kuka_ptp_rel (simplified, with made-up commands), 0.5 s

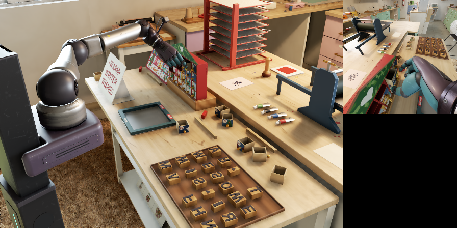R joints -53 91 -94 50 45 77 127, 720 159 214, 58 -17 -80, -28 -96 0, 33, tips 15 13 124, 15 80 125, 7 44 74, -10 40 65, -22 39 59. Torso joints 754. Base. Camera -316 -928 788, 58 65 -49, 74 -67 -3

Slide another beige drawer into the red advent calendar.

PTP_REL {A1 1.32, A2 -0.02, A3 0.06, A4 -1.81, A5 -0.08, A6 0.26, A7 0.43}
GRIP(9.1)
SET_thumb({thumb_x 0.3, thumb_y 14.7, thumb_z 0.1})
SET_index({index_x 0.2, index_y -11.5, index_z 0.1})
SET_middle({middle_x 0.0, middle_y 0.0, middle_z 0.9})
SET_ring({ring_x 0.1, ring_y -0.1, ring_z 1.1})
SET_little({little_x 0.9, little_y 0.0, little_z -0.1})
